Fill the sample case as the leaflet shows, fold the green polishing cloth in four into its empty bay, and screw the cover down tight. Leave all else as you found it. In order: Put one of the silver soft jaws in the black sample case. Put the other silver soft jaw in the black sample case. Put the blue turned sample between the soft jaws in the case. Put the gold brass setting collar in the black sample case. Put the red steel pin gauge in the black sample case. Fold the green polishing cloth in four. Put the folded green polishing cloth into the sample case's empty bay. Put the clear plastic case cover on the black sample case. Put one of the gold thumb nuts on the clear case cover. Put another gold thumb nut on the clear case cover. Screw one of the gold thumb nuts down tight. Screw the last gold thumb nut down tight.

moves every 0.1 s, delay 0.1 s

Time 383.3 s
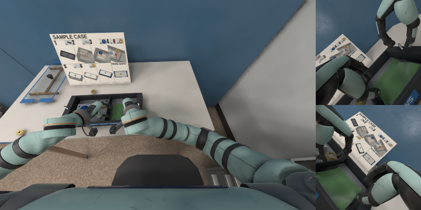C557 R467608319478595523471471591025t513521605i517558605m504559605e549607282 L440611315517594528486531406025t513479605i518442606m504442605e374580232 E500552

R522480505493497498500e506496506 L499491505497498501500i500500499
R528482505494495498500t500498500i500502500m500501500e519492514 L498491505497498501500i500499500m500499500
R535486504496493498500t500499500i500501500e536486522 L497490505496498501500
R542492505497491497500t500498500i500502500m500502500e547486517 L496489507496498501500t500502500i500498500m500499500
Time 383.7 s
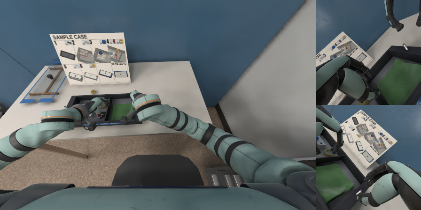C557 R478601321479597513464480591027t513519605i517560605m504560605e555605285 L439608318515596524488526404026t513480605i518441605m504441605e373577237 E500552

R547498508498490497500t500499500i501500500m500501500e552490506 L496490508496498501500t500501500i500499500
R550501508499489497500t500498500i500502500m500502500 L495490509496497502500t500502500i500498500m500498500
R551501507500489497500t500499500i500501500m499500500 L493490510496496502500t500501500i500499500m500499500
R551500507500489497500t500498500i500502500m500502500 L492492511497496502500t500503500i500497500m500497500
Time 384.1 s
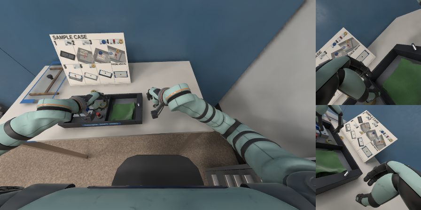C557 R498601324482598508449484585030t512518605i518561605m504561606e577601289 L436604322512598518491519402029t513482605i518439605m504439605e371572243 E500552

R550500507499488497500t500499500i500501500m500501500 L491494512497496502500t500501500i500499500m500499500
R550501507499488497500t500498500i500501500m500502500 L491495514497496502500t500503500i500497500m500497500
R549501508500489496500t500499500m500500499e541487479 L490495515497496502500t500501500i500499500m500499500
R550500508500489496500t500498500i500502500m500501500e536487478 L490496513497495502500t500504500i500497500m500497500
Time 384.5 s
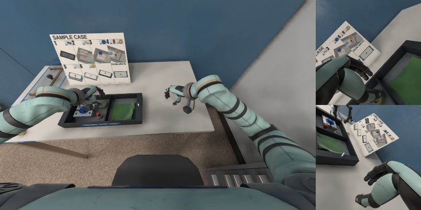C557 R520602328486599505434487574033t512517605i518562605m503563606e600595282 L431602328508599513497514401034t512484605i518437605m504437605e371569249 E500552

R552498507499489497500t500499500i500501500e535484477 L491497511498495502500t500501500i499500500m500499500
R552498506499489497500t500498500i500502500m500502500e530483479 L492497510498496501500t500503500i500497500m500497500
R549499506500489497500t500499500i500501500m500501500e524485481 L492497510498497501500t500501500i500499500m500499500
R547499507500489497500t500498500i500502500m500502500e519486485 L491497510498497502500t500503500i500497500m500497500
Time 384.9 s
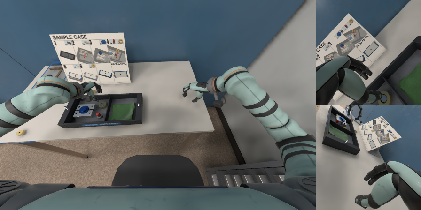C557 R542602331489599502422490561036t512515605i518564605m503564605e615588272 L427602333506599510503509400038t512486605i518435605m504435605e372568253 E500552

R547500508499489496500t500499500i500501500m500501500e514487489 L492496510498496502500t500501500i500499500m500499500
R544501508499490496500t501498500i500501500m500502500 L492497510498496501500t500503500i500497500m500498500
R541501507500491497500t501499500m500501500 L493498509498497501500t500501500i500499500m500499500
R538502507500491497500t500498500i500501500m500501500 L494497508498498501500t501503500i500498500m500498500
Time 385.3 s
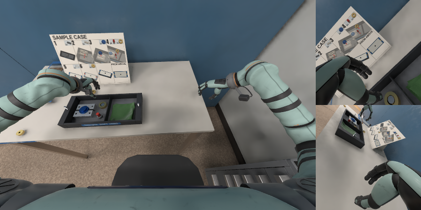C557 R562602335494600500412494548039t513514605i518565605m503565605e622583266 L423601338503600506508506401043t512488605i518433605m503433605e373567257 E500552

R535501507500492497500t500499500 L496496507499498501500t501501500i500499500m500499500
R532501506500493497500t500499500i500501500m500501500 L495497506499497502500t500503500i500498500m500498500
R529501504500493497500 L495497506499497501500t500501500i500499500m500499500
R527500503500494498500t500499500i500501500m500501500e500497503 L494497506499498501500t500502500i500498500m500498500
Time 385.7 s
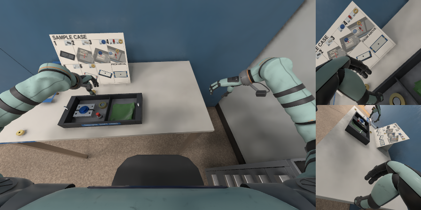C557 R578603338497600500407497537041t513513605i518566605m503566605e625579264 L421600341501600504512503401046t513490605i518431605m503431605e374567261 E500552

R524499502500495498500 L494497506499498501500i500499500m500499500
R521499501500495498500t500499500i500501500m500501500 L495497505499498501500i500499500m500499500
R519499501500496498500 L496497505499499501500t500501500i500499500m500499500
R516499501500497499500 L496498505499499500500t500501500
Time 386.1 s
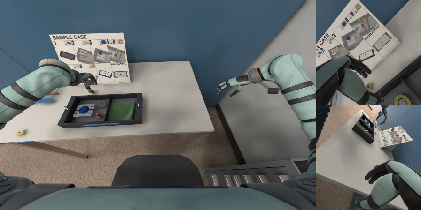C557 R588604339499600499404499529043t513512605i518567605m503567605e626577265 L419600344500600502515502401049t513491605i518430605m503430605e374566263 E500552

R512499501500497499500 L497498503499499500500
R507498500 L498498501
L499498500
hold
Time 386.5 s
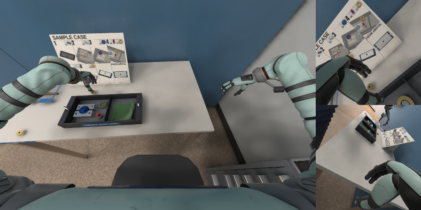C557 R593604340500600499403500526043t513512605i518567605m503567605e626575266 L417599346500600500516500401050t513492605i518429605m503429605e375566264 E500552

hold
R500499499 L499498499500499500500
hold
L500499499
R499499499
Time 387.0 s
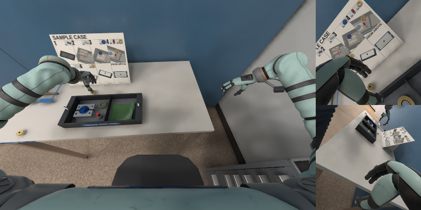C557 R593604340500600499403500526043t513512605i518567605m503567605e626575266 L417599346500600500517500401050t513492605i518429605m503429605e375566265 E500552

hold
R499499499
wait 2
B500501500
B500506500
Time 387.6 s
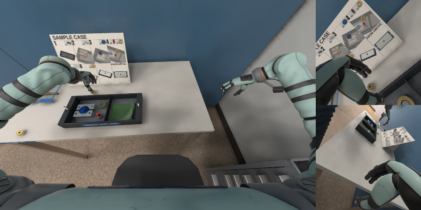C557 R593604340500600499403500526043t513512605i518567605m503567605e626575266 L417599346500600500517500401050t513492605i518429605m503429605e375566265 E500552

B501516500
B501526500
B501535501
B502544501
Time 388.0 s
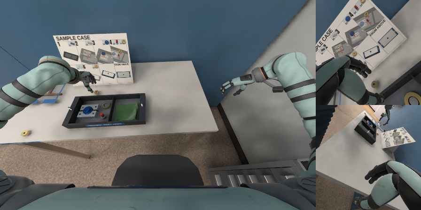C557 R591605340500600499403500526043t513512605i518567605m503567605e626575266 L416599346499600500517500401050t513492605i518429605m503429605e375566264 E500552

B502551501
B502556501
B502561501
B502565501
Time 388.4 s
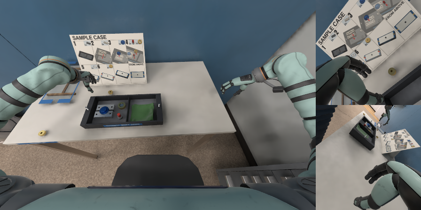C557 R592604340500600499403500526043t513512605i518567605m503567605e629575266 L417599346500600500517500401050t513492605i518429605m503429605e378566264 E500552

B503566501
B503566501
B502565501
B502562501
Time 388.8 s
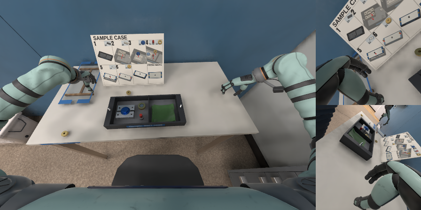C557 R593604340500600499403501526043t513512605i518567605m503567605e630575266 L418599346500600500517500401050t513492605i518429605m503429605e379566265 E500552

B502557501
B502552500
B502545500
B502537501
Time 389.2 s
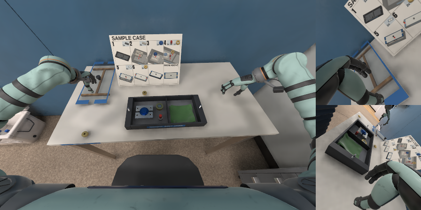C557 R593604340501600499403501526043t513512605i518567605m503567605e630575266 L418599346500600500517500401050t513492605i518429605m503429605e379566265 E500552

B501528501
B500518500
hold
hold
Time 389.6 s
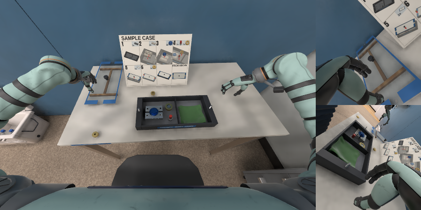C557 R594604340501600499403501526043t513512605i518567605m503567605e628575266 L418600346500600500517500401050t513492605i518429605m503429605e377566265 E500552

hold
hold
hold
hold
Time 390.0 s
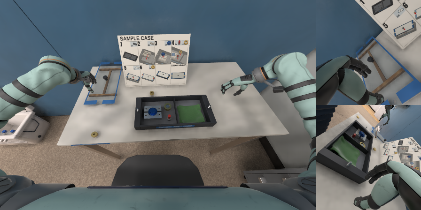C557 R592604340500600499403500526043t513512605i518567605m503567605e625575266 L417599346500600500517500401050t513492605i518429605m503429605e374566265 E500552

hold
hold
hold
E505499
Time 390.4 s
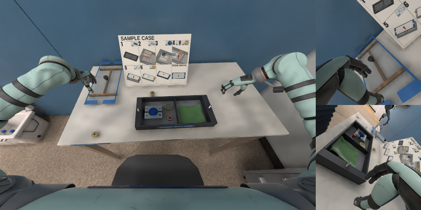C557 R593604340500600499403500526043t513512605i518567605m503567605e626575266 L417599346500600500517500401050t513492605i518429605m503429605e375566265 E500552

E523495
E546491
E557488
E548490
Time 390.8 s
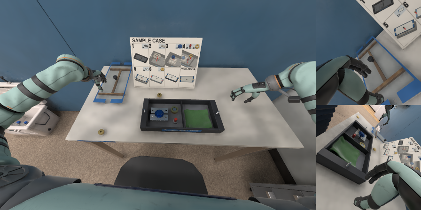C555 R605604328500600499407500537043t513512605i518567605m503567605e629576251 L431600355500600500505500400050t513492605i518429605m503429605e380567279 E507550

hold
hold
hold
hold
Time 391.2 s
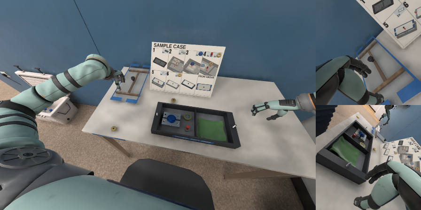C554 R616605314500600499413500549043t513512605i518567605m503567605e630576234 L448600363500600500492500400050t513492605i518429605m503429605e387567294 E514549

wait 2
L500499500
L500501508
L501504517500501500500
L502506524
L503508530
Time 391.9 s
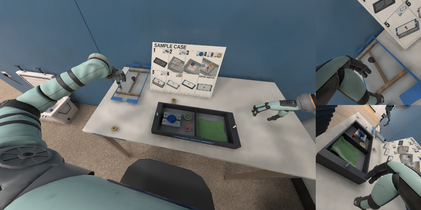C553 R616605314500600499413500549043t513512605i518567605m503567605e630576234 L448601367500600500491500400050t513492605i518429605m503429605e389569296 E514549

L504510535501501500500
L504511538501502500500
L504510538
L504509536501501500500
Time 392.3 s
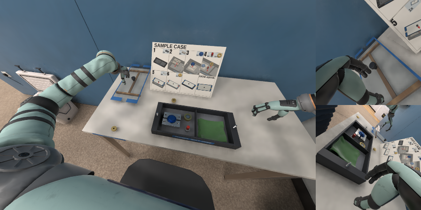C554 R616605314500600499413500549043t513512605i518567605m503567605e630576233 L450606382500600499489499401050t513492605i518429605m503429605e399573304 E514549

L503507533
L501507529501501500500
L501509524
L501511520
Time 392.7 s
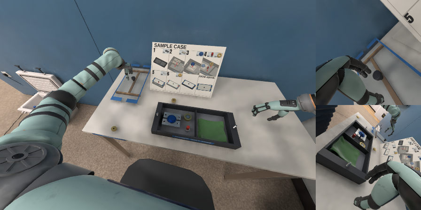C554 R616605313500600499413500549043t513512605i518567605m503567605e630576233 L451611397500600499488499401050t513492605i518429605m503429605e410574311 E514549

L501511516
L502511512
L501511508
L500509506
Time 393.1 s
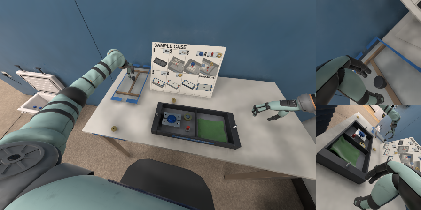C554 R616605313500600499413500549043t513512605i518567605m503567605e630576233 L452616405500600499487499401050t513492605i518429605m503429605e418575315 E514549

L499504503
hold
hold
hold
hold
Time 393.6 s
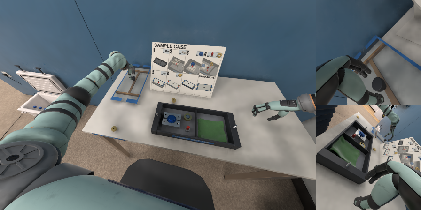C554 R616605313500600499413500549043t513512605i518567605m503567605e630576233 L452619407500600500488500401050t513492605i518429605m503429605e421575316 E514549

L499499499
L498499499
hold
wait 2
L500503499
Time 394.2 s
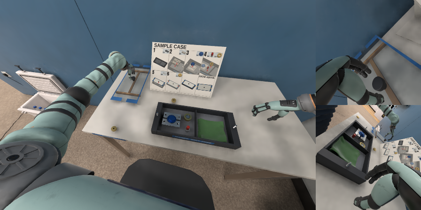C554 R616605313500600499413500549043t513512605i518567605m503567605e630576233 L452619407500600500488500401050t513492605i518429605m503429605e421575316 E514549

L501507499
L501508499
L501508499
L502508499
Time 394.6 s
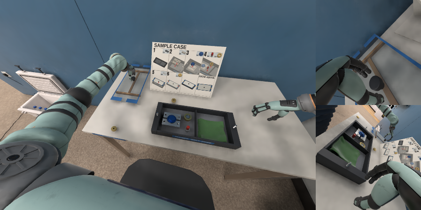C554 R616605313500600499413500549043t513512605i518567605m503567605e630576233 L452622407500600500488500401050t513492605i518429605m503429605e422576316 E514549

L502507499
L501504499
hold
L499498499
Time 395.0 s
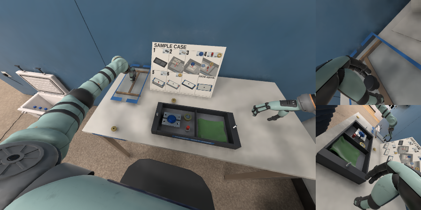C554 R616605313500600499413500549043t513512605i518567605m503567605e630576233 L453626407500600500488500401050t513492605i518429605m503429605e423578316 E514549

hold
Lt500498500i500503500m500503500
Lt500495500i500505500m500505500
L498499498m500505500
Lt500496500i500505500m500505500
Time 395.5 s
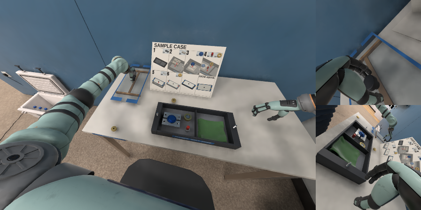C554 R616605313500600499413500549043t513512605i518567605m503567605e630576233 L453626407500600500488500401044t513490605i518433605m503433605e423578316 E514549

L499498499t500496500i500505500m500505500
Lt500496500i500505500m500505500
Lt500496500i500505500m500505500
Lt500496500i500505500m500505500
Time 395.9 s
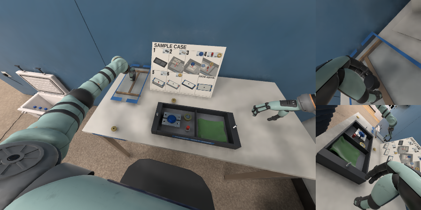C554 R616605313500600499413500549043t513512605i518567605m503567605e630576233 L452626407500600500488500401034t513485605i518438605m503438605e423578316 E514549

Lt500495500i500505500m500505500
Lt500495500i500506500m500505500
Lt500495500i500501500m500505500
Lt500499500i500502500m500501500
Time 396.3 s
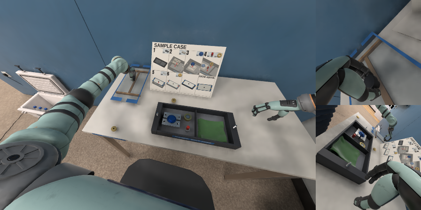C554 R616605313500600499413500549043t513512605i518567605m503567605e630576233 L452626407500600500488500401025t513480605i518442606m503444606e423578316 E514549

Lt500492498i500507498m500502499
Lt501484496i499512497m500505498
Lt502479493i499515495m500507497
hold
Li500515495m500507497
Lt501481494
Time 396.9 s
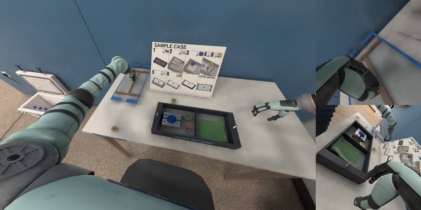C554 R616605313500600499413500549043t513512605i518567605m503567605e630576233 L452627407500600500488500401020t513477604i517444605m503445605e423578316 E514549

hold
Li499515495m501504499
hold
L500495498
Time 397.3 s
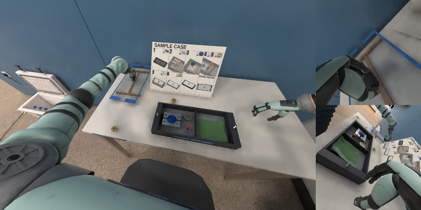C554 R616605313500600499413500549043t513512605i518567605m503567605e630576233 L452627407500600500488500401018t512477604i519444605m503448604e423578316 E514549

L500494498
hold
hold
L500492498
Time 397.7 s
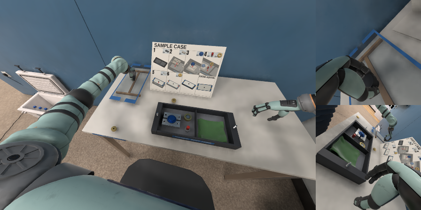C554 R616605313500600499413500549043t513512605i518567605m503567605e630576233 L452626407500600500488500401018t512477604i519444605m504448605e423578315 E514549

L500487498
L500482498
L499476497t503481494
L498476494
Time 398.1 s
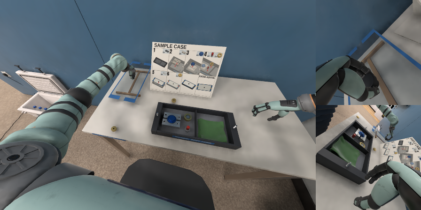C554 R616605313500600499413500549043t513512605i518567605m503567605e630576232 L453621407500600500488500401018t512477604i519445605m504447605e422576315 E514549

L498478492
L498481491
L498482491
L499484492
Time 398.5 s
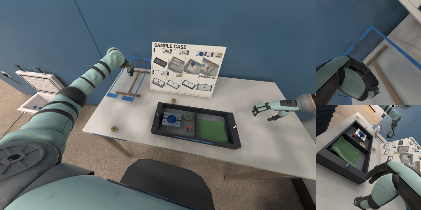C554 R616605313500600499413500549043t513512605i518567605m503567605e630576233 L452613404500600500488500401017t512476604i519446605m504447605e417574315 E514549

L499487493
L499492495
L499495498
hold
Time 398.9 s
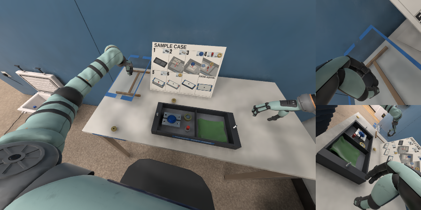C554 R616605313500600499413500549043t513512605i518567605m503567605e630576233 L451610402500600500488500401017t513476604i519446605m504448605e414574314 E514549

hold
hold
L500496498
L500497498t504482494m500504498
